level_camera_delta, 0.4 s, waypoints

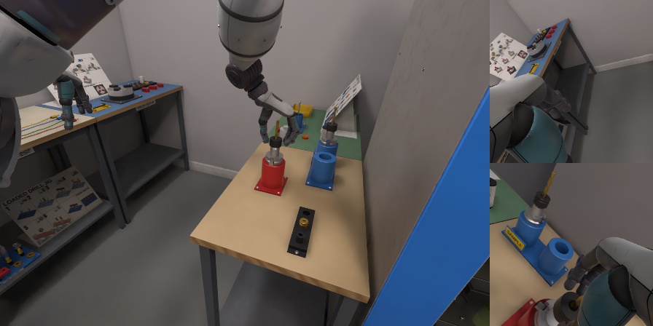R 115 346 749, -1 100 -1, 100 1 -5, 48, tips 21 24 153, 34 92 155, 8 92 155. L -514 266 717, 0 100 0, 19 0 -98, 119, tips 21 13 152, 30 -130 154, 6 -130 154. Base. Camera 538, 1 51 86, 100 -2 0

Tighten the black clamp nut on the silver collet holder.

R499500500502399501499t500501500i500500500m500500500 L500500500500500500500 B500500500
